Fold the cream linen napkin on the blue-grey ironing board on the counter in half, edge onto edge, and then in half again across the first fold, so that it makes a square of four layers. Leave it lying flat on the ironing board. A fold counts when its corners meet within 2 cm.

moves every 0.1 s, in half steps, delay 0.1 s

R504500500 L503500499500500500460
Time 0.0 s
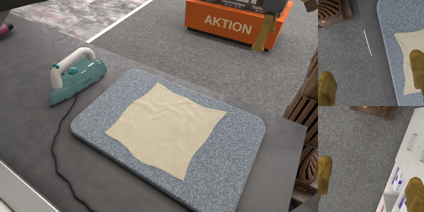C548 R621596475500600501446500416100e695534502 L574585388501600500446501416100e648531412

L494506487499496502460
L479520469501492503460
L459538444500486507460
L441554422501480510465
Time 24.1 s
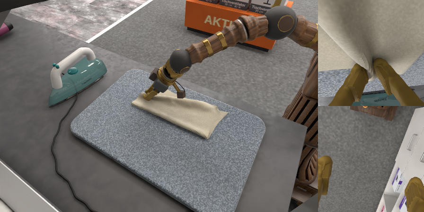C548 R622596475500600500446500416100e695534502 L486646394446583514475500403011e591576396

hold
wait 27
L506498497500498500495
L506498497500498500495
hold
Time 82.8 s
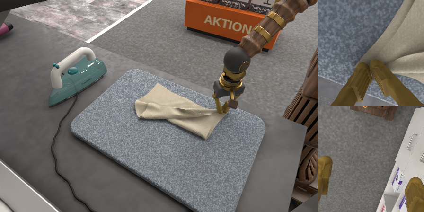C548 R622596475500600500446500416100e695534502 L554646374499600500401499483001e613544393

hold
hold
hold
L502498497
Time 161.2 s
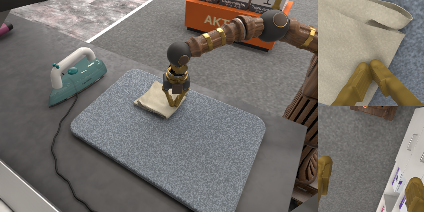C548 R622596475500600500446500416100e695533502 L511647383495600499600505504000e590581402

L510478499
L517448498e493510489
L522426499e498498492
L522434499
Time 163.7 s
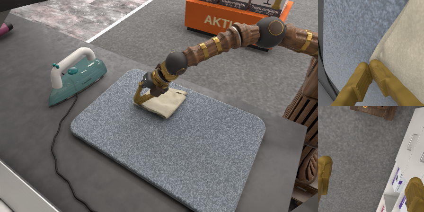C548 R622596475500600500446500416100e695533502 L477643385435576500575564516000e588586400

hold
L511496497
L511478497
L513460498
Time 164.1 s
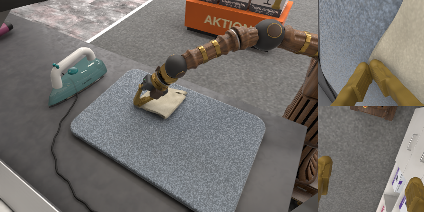C548 R622596475500600500446500416100e695533502 L477645385435576500575564516000e588587399

L520448509500500496500
L532448525500500488500
L547462550500500479500e501520519
L562478573502500473500e503524534
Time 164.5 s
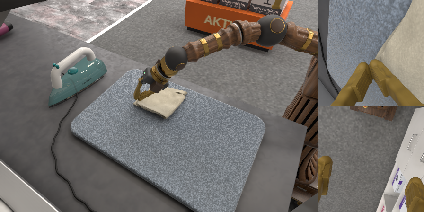C548 R622596475500600500446500416100e695533502 L478639387437578500577562516000e589584400

L571492589502500469500
L577502595501498466500
L576520592501498466500
L570536582502500469500
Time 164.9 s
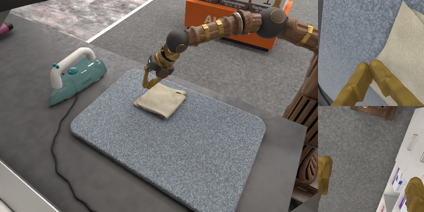C548 R622596475500600500446500416100e695534502 L487637400451587501586549516000e592582408

L555548560501500478500
L539548536
L525538517
L517524507
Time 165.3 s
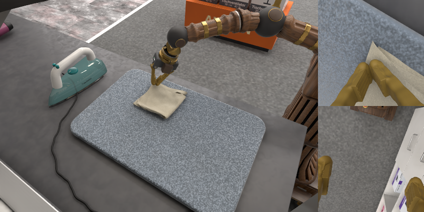C548 R622596475500600500446500416100e695534502 L493644410461592501591538516000e593584414

hold
L512506500
L512502495
L516500493
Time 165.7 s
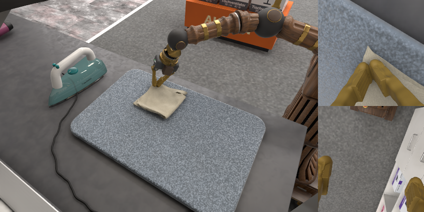C548 R622596475500600500446500416100e695534502 L494647411462592501591538517000e593585415

L518500489
L518500489
L515500490
L512498491
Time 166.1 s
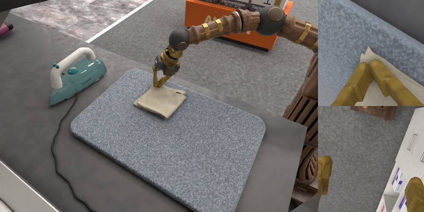C548 R622596475500600500446500416100e695534502 L495647410461592501591538516000e594584416

L510488494
L511474493
L521442487
L533420480e504482498
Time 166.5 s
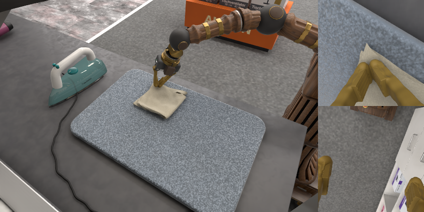C548 R622596475500600500446500416100e695534502 L495645409462592501591538516000e594583416

L534426481
hold
hold
hold
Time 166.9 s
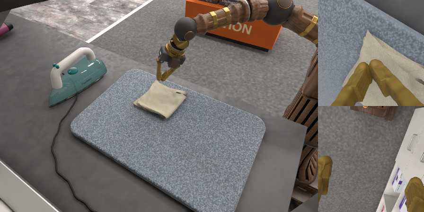C548 R622596475500600500446500416100e695533502 L499635407461592501591538516000e598576418

hold
hold
L515500495503492495512
L523506488504484489500
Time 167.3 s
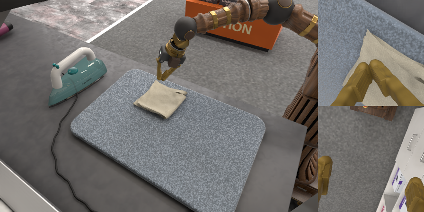C548 R622596475500600500446500416100e695533502 L499635407462592501591538517000e598576418

L532512481508474482500
L539518476509466477500
L541528477511462474500
L539536481512460472500
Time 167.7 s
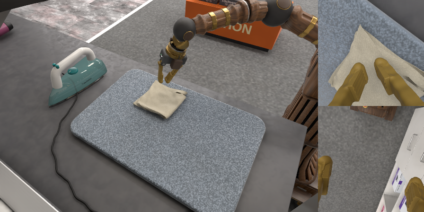C548 R622596475500600500446500416100e695533502 L503637405470595500591528530012e597577417

L531542486512464472500
L525544489510468475500
L520540493507478483500
L516532496
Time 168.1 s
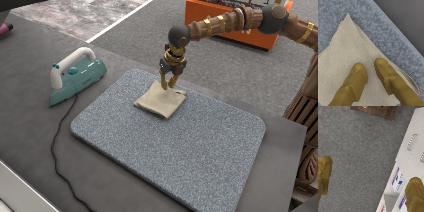C548 R622596475500600500446500416100e695533502 L506643403484599501587514548012e593581412

L513520498
L513510498
hold
L511502497
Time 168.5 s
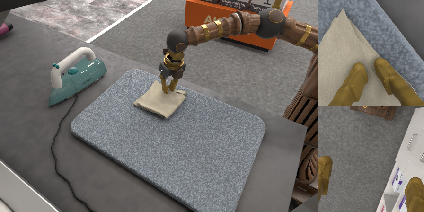C548 R622596475500600500446500416100e695533502 L507647402487599501585511552012e592584411

L512502495
L514502492
L518500489
L519500488
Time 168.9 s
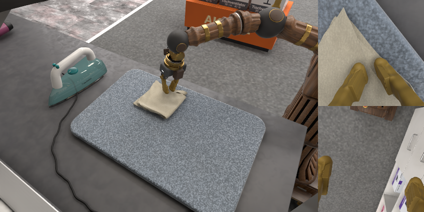C548 R622596475500600500446500416100e695533502 L507647402486599502585511552012e592584411

hold
hold
hold
L509498496
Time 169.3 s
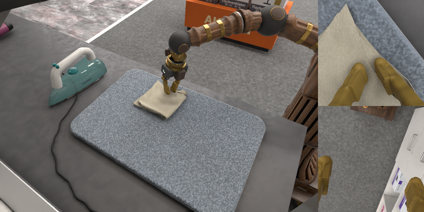C548 R622596475500600500446500416100e695533502 L508647401486599502585511552012e593582412

L509490496
L509474496
L516442493
L522416490
L522424490
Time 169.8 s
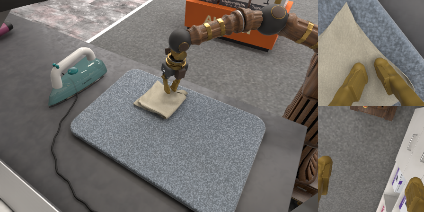C548 R622596475500600500446500416100e695533502 L509644400487599501585511552012e593581412

hold
L512480495
hold
hold
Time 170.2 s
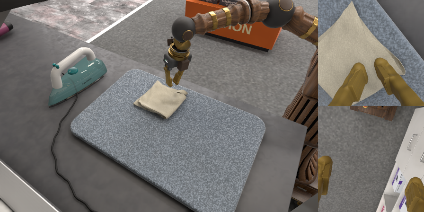C548 R622596475500600500446500416100e695533502 L510635399486599502585511552012e595575412

hold
L488500497499502509500
L465504496502504517500
L440508493502506529500
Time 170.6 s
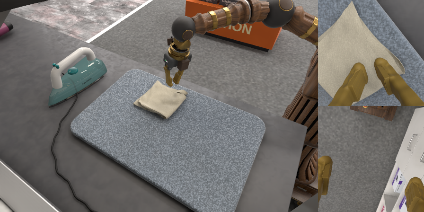C548 R622596475500600500446500416100e695533502 L510634399486599501585511551012e595575412

L421514489501508538500
L416528489501508542500e466574467
L424542491501508542500
L448548493500506532500
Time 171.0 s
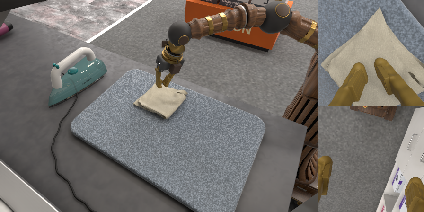C548 R622596475500600500446500416100e695533502 L499636398470595503584525548012e593579408

L473546494
L493534496
L504524498
hold
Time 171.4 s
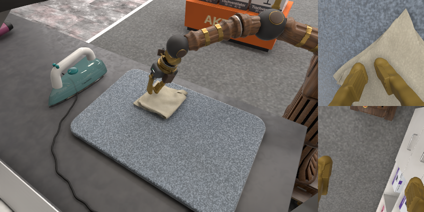C548 R622596475500600500446500416100e695533502 L491644398458591503581536546012e591584408

L508504498
L507500495
L507500492
L506500490
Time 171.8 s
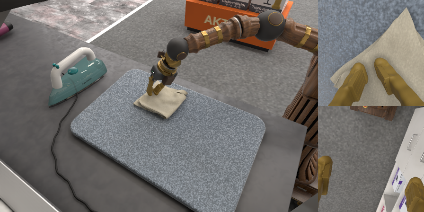C548 R622596475500600500446500416100e695533502 L491645398458590503581536546012e591585409

L507500488
hold
hold
hold
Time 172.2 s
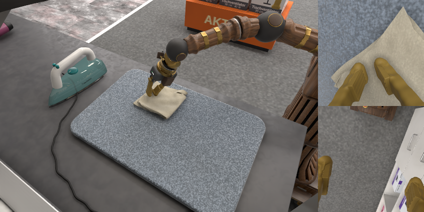C548 R622596475500600500446500416100e695533502 L490645397458591503581536546012e590585407

L509498496
L509488496
L512472495
L521440496
L533416496
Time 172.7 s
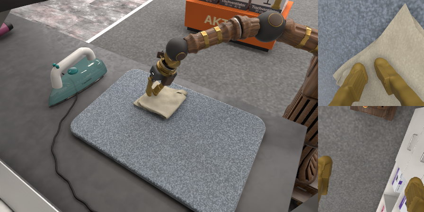C548 R621596475500600500446500416100e695533502 L490644396458591503581536546012e591585407

L532424497
L525450496
hold
hold
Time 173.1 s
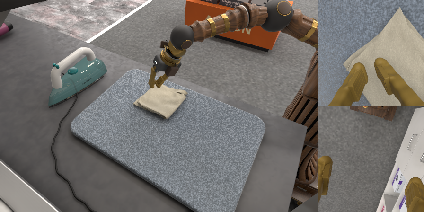C548 R622596475500600500446500416100e695533502 L493634396457590503581536546012e594577409

hold
hold
L507480500500500500540
L508460498501500498540
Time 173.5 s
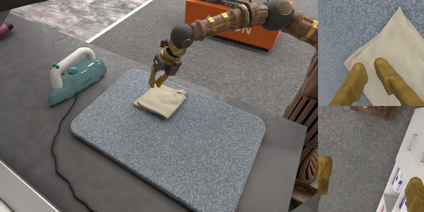C548 R622596475500600500446500416100e695533502 L494633396458590503581536546012e594576409

L514424499501500494540
L528398495501498487540
L558396492499498481540
L592410489498496476540e511476497
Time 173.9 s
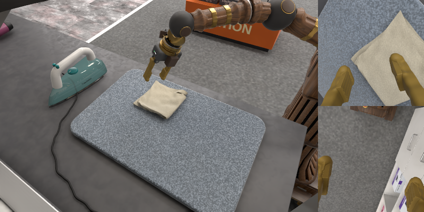C548 R622596475500600500446500416100e695533502 L494622396461592504582533547052e594574406

L624438486497498473540e532462537
L641462487497498473540
L650478485498498471533
L651486483498498471500
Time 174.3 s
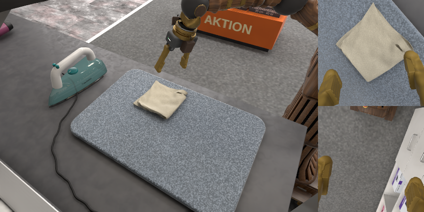C548 R622596475500600500446500416100e695533502 L511612394473596502585523547097e600565410

L652490484499496469500
L652490484499496469500e545482547
L642492485498498471500
L625492487499498474500
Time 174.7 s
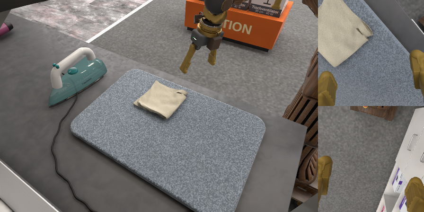C548 R622596475500600500446501416100e695533502 L533611392487599501587510549100e611556419

L601494489499500478500
L578496492500498484500
L552498493
hold
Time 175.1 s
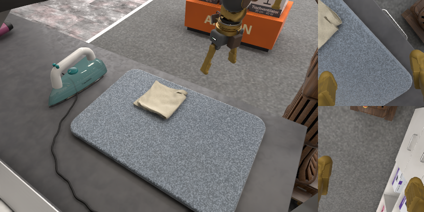C548 R622596475500600500446500416100e695534502 L548610391498600501587502550100e619552424

L514500496499500497500
hold
hold
hold
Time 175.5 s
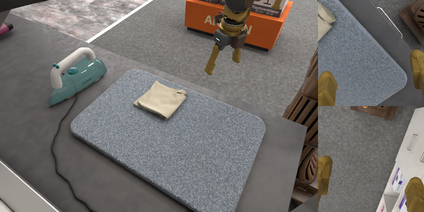C548 R622596475500600500446500416100e695534502 L550610390499600500587500550100e620552425

hold
hold
hold
hold
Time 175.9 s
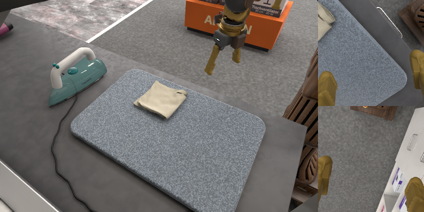C548 R622596475500600500446500416100e695533502 L551610390499600500587500550100e620552425

hold
hold
hold
hold
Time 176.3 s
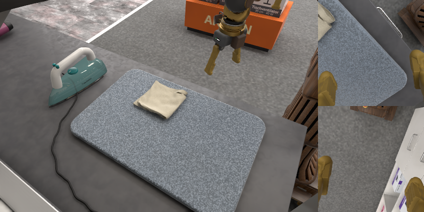C548 R622596475500600500446500416100e695533502 L550610390499600500587500550100e620552425

done
